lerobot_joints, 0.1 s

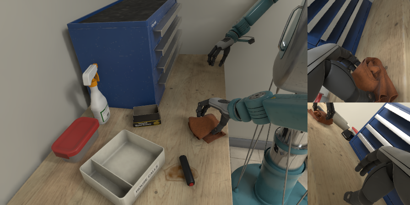R joints 65 49 -107 100 -1 4 61, 404 -94 62, 16 36 -92, 36 85 39, 51, tips 15 14 124, 21 79 125, 4 79 125. L joints -45 63 -11 125 -44 -22 71, 280 314 36, 39 8 -92, -81 51 -30, 62, tips 15 -8 124, 21 -85 126, 4 -85 125. Torso joints 467. Base. Camera 95 837 512, 51 -64 -57, -82 -57 -9
{"right_j1.pos": 64.8, "right_j2.pos": 48.8, "right_j3.pos": -107.3, "right_j4.pos": 100.4, "right_j5.pos": -1.1, "right_j6.pos": 3.9, "right_j7.pos": 60.5, "right_grip.pos": 53, "right_thumb_x.pos": 15.2, "right_thumb_y.pos": 13.8, "right_thumb_z.pos": 123.9, "right_index_x.pos": 20.8, "right_index_y.pos": 79.4, "right_index_z.pos": 125.4, "right_middle_x.pos": 4.0, "right_middle_y.pos": 79.3, "right_middle_z.pos": 125.5, "left_j1.pos": -44.9, "left_j2.pos": 62.7, "left_j3.pos": -11.1, "left_j4.pos": 124.7, "left_j5.pos": -43.7, "left_j6.pos": -21.7, "left_j7.pos": 70.8, "left_grip.pos": 65, "left_thumb_x.pos": 15.4, "left_thumb_y.pos": -7.9, "left_thumb_z.pos": 124.3, "left_index_x.pos": 21.2, "left_index_y.pos": -85.4, "left_index_z.pos": 125.7, "left_middle_x.pos": 4.0, "left_middle_y.pos": -84.8, "left_middle_z.pos": 125.3, "t1.pos": 467.1, "forward.pos": 0.0, "left.pos": 0.0, "turn_left.pos": 0.0}

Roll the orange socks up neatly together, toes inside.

{"right_j1.pos": 64.7, "right_j2.pos": 49.0, "right_j3.pos": -107.3, "right_j4.pos": 100.7, "right_j5.pos": -1.1, "right_j6.pos": 3.8, "right_j7.pos": 60.5, "right_grip.pos": 53, "right_thumb_x.pos": 15.3, "right_thumb_y.pos": 13.1, "right_thumb_z.pos": 123.9, "right_index_x.pos": 20.7, "right_index_y.pos": 79.3, "right_index_z.pos": 126.1, "right_middle_x.pos": 3.9, "right_middle_y.pos": 79.5, "right_middle_z.pos": 125.5, "left_j1.pos": -42.5, "left_j2.pos": 73.2, "left_j3.pos": -16.8, "left_j4.pos": 129.4, "left_j5.pos": -34.2, "left_j6.pos": -31.3, "left_j7.pos": 69.1, "left_grip.pos": 64, "left_thumb_x.pos": 15.4, "left_thumb_y.pos": -8.9, "left_thumb_z.pos": 124.3, "left_index_x.pos": 21.3, "left_index_y.pos": -85.1, "left_index_z.pos": 125.8, "left_middle_x.pos": 3.9, "left_middle_y.pos": -84.9, "left_middle_z.pos": 125.2, "t1.pos": 466.7, "forward.pos": 0.1, "left.pos": 0.1, "turn_left.pos": 0.0}
